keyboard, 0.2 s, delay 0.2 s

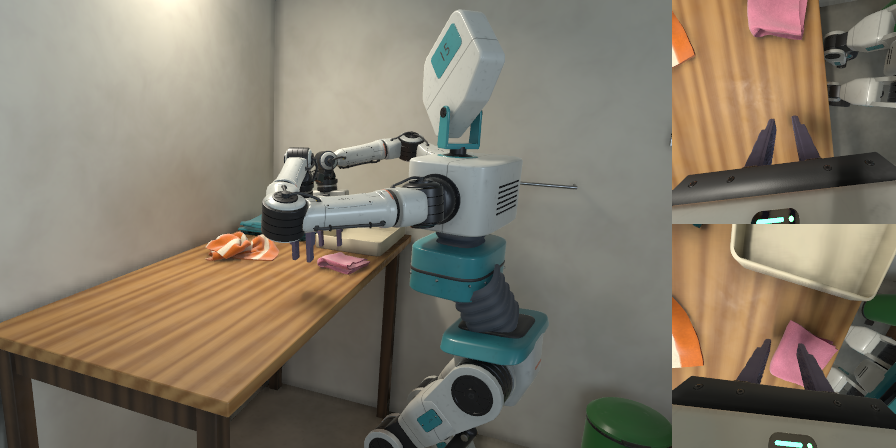R -2 428 1560, 9 99 -9, 96 -11 -27, 48. L -73 391 1284, 5 99 13, 93 0 -38, 30. Base. Camera 1290, 1 23 97, 100 -4 0

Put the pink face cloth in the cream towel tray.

R> d1 s7 i1 e7
